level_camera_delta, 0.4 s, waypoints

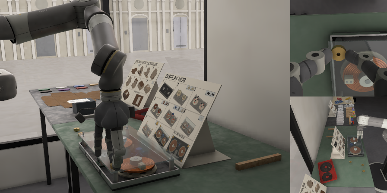R -101 356 900, 0 100 0, -33 0 94, 20, tips 0 -22 175, 30 95 176, 0 21 178, -30 98 175. Base. Camera 1292, -1 19 98, 100 4 0

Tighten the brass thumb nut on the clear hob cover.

R499502500500500500504t500498500i500500500m500503500r500500500 B500500500
